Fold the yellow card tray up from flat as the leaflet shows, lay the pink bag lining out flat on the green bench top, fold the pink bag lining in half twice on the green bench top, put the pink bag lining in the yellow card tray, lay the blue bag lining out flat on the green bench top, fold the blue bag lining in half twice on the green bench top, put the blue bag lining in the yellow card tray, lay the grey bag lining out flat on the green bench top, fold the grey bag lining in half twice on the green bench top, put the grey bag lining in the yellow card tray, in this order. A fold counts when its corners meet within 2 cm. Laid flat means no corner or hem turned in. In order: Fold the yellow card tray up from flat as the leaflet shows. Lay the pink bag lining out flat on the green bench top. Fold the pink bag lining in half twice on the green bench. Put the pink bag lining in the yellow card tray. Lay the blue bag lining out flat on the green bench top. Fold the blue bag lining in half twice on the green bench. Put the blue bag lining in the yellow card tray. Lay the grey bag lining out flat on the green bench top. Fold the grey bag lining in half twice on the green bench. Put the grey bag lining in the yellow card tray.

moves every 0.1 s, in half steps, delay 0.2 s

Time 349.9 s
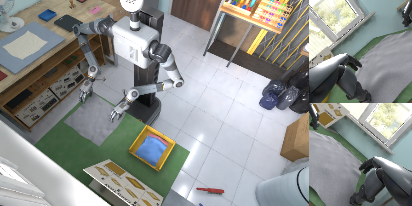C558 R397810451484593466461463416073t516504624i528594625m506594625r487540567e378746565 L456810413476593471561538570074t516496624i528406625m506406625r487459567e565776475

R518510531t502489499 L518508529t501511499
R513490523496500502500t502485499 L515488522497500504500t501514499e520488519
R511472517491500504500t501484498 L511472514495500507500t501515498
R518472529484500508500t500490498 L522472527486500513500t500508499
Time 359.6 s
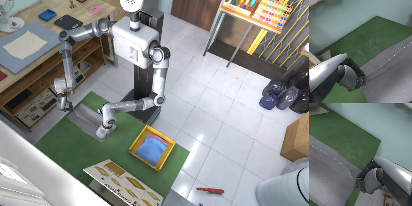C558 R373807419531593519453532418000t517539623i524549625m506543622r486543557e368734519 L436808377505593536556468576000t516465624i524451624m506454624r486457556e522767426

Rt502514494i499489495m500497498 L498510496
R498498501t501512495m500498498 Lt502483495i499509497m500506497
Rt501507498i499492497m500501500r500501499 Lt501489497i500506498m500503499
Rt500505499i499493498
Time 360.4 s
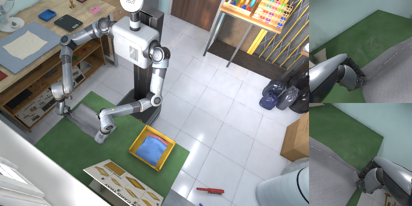C558 R371812417532593519453533418000t517538623i524549625m506543622r486543556e369736517 L435812375505593536556467576000t516465624i524451624m506453624r486457556e521767426

hold
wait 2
R498496501495500504500i500495498m500502501r500499501 L500496500495500504500t501490497i500505498m500502498r500501501
R496492497490500507500t500500499i500503500m500509502r500498504 L498492496490500507500t501496499i500497501m500495500r500502504
R492490488483500511500t500492500i501513501m500520503r500496507 L494488487483500511500t501505500i501487501m500484501r500502507
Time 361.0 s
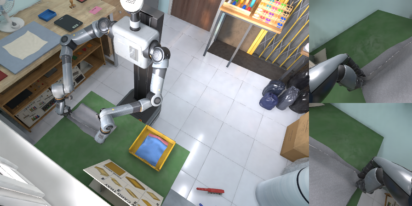C558 R371812417531593519452532418000t517538623i524549625m506543622r486543556e368736518 L435812375505593536556468576000t516465624i524451624m506453624r486457556e522767426

R487482482477500513500t500488501i501514500m500523503r500499506 L486480480478500515500t500509500i501485500m500480501r500500507
R492460488475500517500t500488501i502517499m500521502r500499506 L491460486476500514500t500511500i502483499r500500506
R502440504477500520500t500493500i501511499m500509500r500500505 L503440501473502513500t500507500i501489500r500501504
R511442528481504525500i501506500 L523442524469508510500
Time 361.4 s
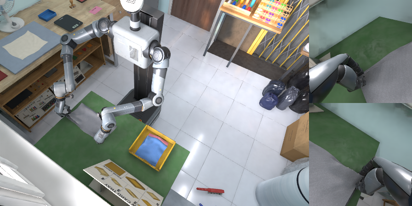C558 R369807414521598504450514415019t517529624i525562625m506565625r487541563e368736523 L432807371495598521558485580019t517471624i525438625m506435625r487458564e525769428

R523458551485508525500i500501500 L539458543470512508500i500499500
R530474566487512524500 L551474555474516506500
R531484572487514524500e500498569 L558484559474518506500
R530488576487514524500 L559488562474520506500e597504548
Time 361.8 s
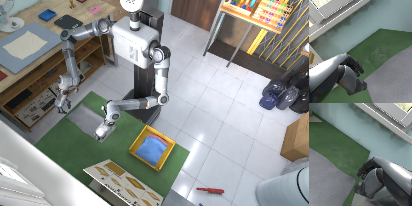C558 R371798421506600492446496416026t517526623i525568625m506568625r487540567e366736536 L438798376490599503564505577026t517474624i525432625m506432625r487460566e539772434

R529488573490512520500 L556488560478518504500e590494547
R520492546494508514500 L536494538486512503500e556494533
L513500514
hold
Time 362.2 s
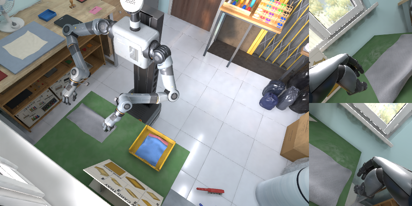C558 R377794435489598484440480422026t517526623i525568625m506568625r487540567e367735548 L450795388485598486572520566026t517475624i525433625m506432625r487460566e556772444

R496504497
hold
hold
R502498504 L504498503
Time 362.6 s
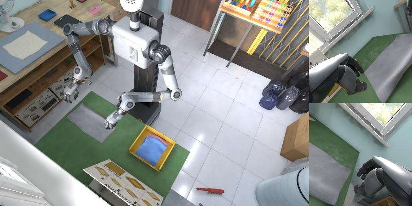C558 R377795436487598483440479423026t517526623i525568625m506568625r487540567e367735547 L450795388485598486573521565026t517475624i525433625m506432625r487460566e557772444

R502498504 L503498501
L501500502
hold
hold
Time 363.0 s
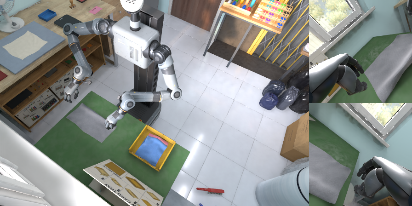C558 R378794436487598484440479423026t517526623i525568625m506568625r487540567e367735548 L450795389485598486573521565026t517475624i525433625m506432625r487460566e557772444

hold
R503524465493510508500t500497500i500503500m500503500 L469522486493502508500t500503500i500497500m500497500
R508548429483520515500 L438546472485506519500
R513562416480524519500m500502500 L424562468482506522500
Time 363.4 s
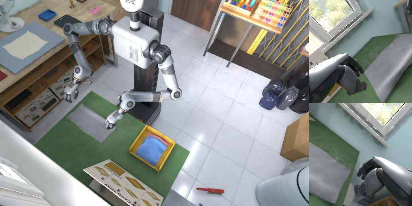C558 R377794436486598483439478424026t517526623i525568625m506568625r487540567e368739545 L450795389484598485573522565026t517475624i525433625m506432625r487460566e555773445

R512564425482522518500 L434562470483506519500t500501500
R512560456486514513500 L459560484488504512500
R506552481494502505500e520526477 L487552502
R497532479498488501500e501500488 L515532535499492503500
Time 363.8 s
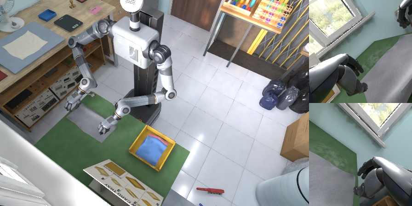C558 R379807419472592475432462437031t517523623i526571625m506571625r487540567e377756530 L435808382470592475572538558031t517477624i526430625m506429625r487460566e546778449

R491510464498478501500e491486486 L534512561499484503500
R491508453500472500500t501498501 L541508576500480500500
R497508448499470498500t501497501 L539506579500480500500
R506508444499470498500 L530506581500478500500t500505501
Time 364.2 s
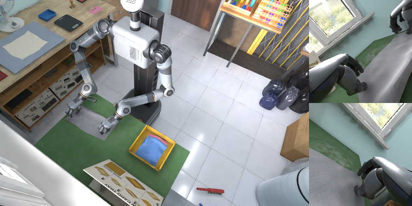C558 R379812413472591470439459432029t516525623i526571625m506571625r487540567e376754527 L439812391470591472566541563027t517473623i526430625m506429625r487460566e547782465

R515508444500468500500t501495502 L525506583502478499500t500506501e504498600
R522508445500468500500t501494502 L517506585502478499500t500507501e514490569
R529508441499468498500 L509508587502478499500t500508501e517488549
R541508438499466498500t501493501 L497508586502478499500t500508501e509492533
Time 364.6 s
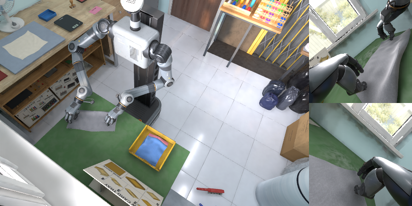C558 R381812402480591465456459420028t516526623i526571625m506571625r487540567e376752521 L445812408475591468556541572027t517473623i526430625m506429625r487460566e549782486

R548510439499466498500 L485508583502476499500t500509501e498498514
R555510435499464498500t502493501 L471508577502474499500t500510501e478506500
R558510436501464497500 L457508568500476500500e458514487
R562510441500464500500 L447510559500476500500t500510501e439518476
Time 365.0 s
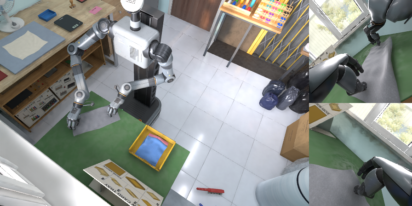C558 R390812389489591461477459412030t516524624i526571625m506571625r487540567e378750511 L444812426481591464543541581028t517474623i526430625m506429625r487460566e548782490

R563506447500466500500 L442506550502476499500t501510501e431516472
R542488466499478498500t502494501 L461484530e450510471
R518466491499492498500 L487466511t501510501
R506462539502504499500t501499500 L513464496504514498500t500502500e524498499
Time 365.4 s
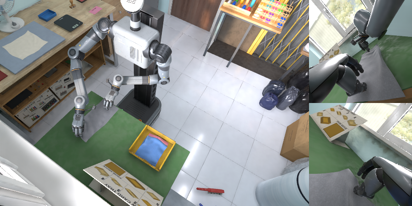C558 R403811378499592460499460408033t517522624i526571625m506571625r487540567e382748501 L434811437487591461529541587032t516478623i526430625m506429625r487460566e537785485

R508470581502506499500t499503499 L531472490505530497500t500495500e557492494
R507482601504508500500t499504499 L539480488505536496500t500493500e572488478
R506484599504508500500t499504499 L537482484503536496500
R504486600504508500500e467474574 L536484482505536496500
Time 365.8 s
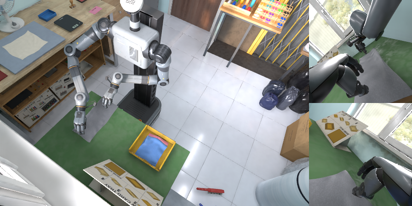C558 R405804391498592461496461408034t517521624i526571625m506571625r487540567e373742511 L439805436483593467544537582034t517480624i526430625m506429625r487460566e546784483

R505486598504508500500e472472571 L536484482505536497500
R506484599506508499500e477472571 L537482484505536497500
R510486602506508499500e482474573 L536482487505536497500
R520488601504508500500e489478568 L528484489504528498500
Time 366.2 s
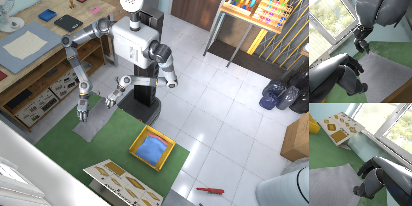C558 R405801409496593463491463407032t517523624i526571625m506571625r487540567e367737527 L445802433478594474563534570032t517478624i526430625m506429625r487460566e561778473

R535492599504510500500e496488560 L520490490504520498500
R549498592506510499500e500500547 L509496496501510497500
R561500588506508499500e507510537
R564502587504508500500e510518531 L500500500500500500500
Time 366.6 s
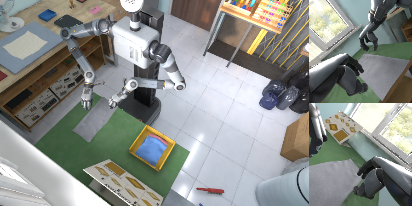C558 R411799430494594467485466407032t517523623i526571625m506571625r487540567e366734540 L451799431475595481576531558032t517478624i526430625m506429625r487460566e569773465

R562502581504508498500e511522528
R541502551504506498500e508518516
Re504508505
R503502501
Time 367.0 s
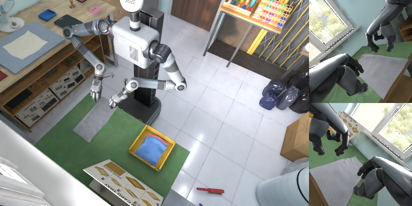C558 R423799448494595469479469407032t517523623i526571625m506571625r487540567e368738546 L451799431475595481576531557032t517478624i526430625m506429625r487460566e569773465

hold
hold
hold
R499500498
